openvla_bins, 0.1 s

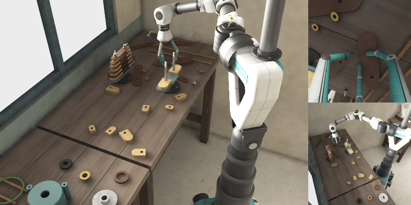R 72 -227 1919, 8 84 53, 57 -48 67, 48, tips 0 -30 200, 27 15 200, -26 15 200. Base. Camera 1051, -3 -78 -63

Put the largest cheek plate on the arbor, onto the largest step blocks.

128 129 128 128 128 128 73 128 128 128 128 128 128 128 128 128 128 128 128
